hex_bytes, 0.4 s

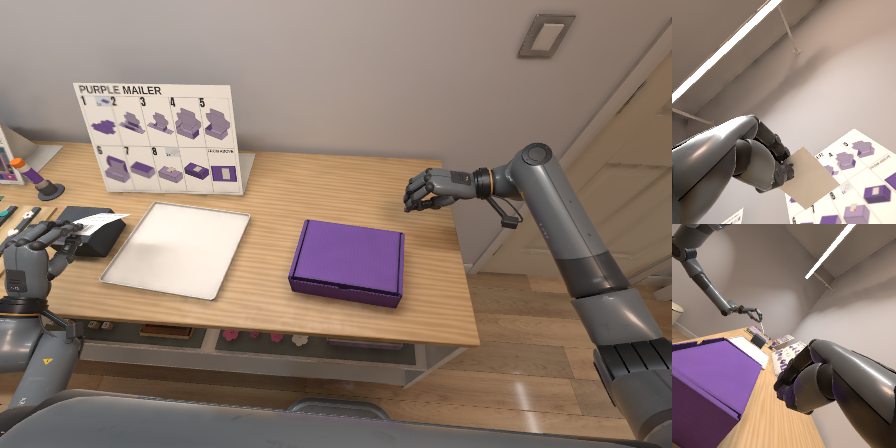R 173 504 418, -57 82 8, -81 -57 12, 0, tips 16 47 121, 24 52 124, 6 50 124, -13 51 121. L -525 473 328, 7 28 96, -2 96 -28, 0, tips 17 -41 123, 24 -53 124, 6 -53 125, -13 -50 120. Base. Camera 1477, 0 81 59, 100 0 0

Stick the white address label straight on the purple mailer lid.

800800800800800800FFF800800800800800800800800800800800800C2480683D7F980B806FFF800800800800800800800800800800800800800800800
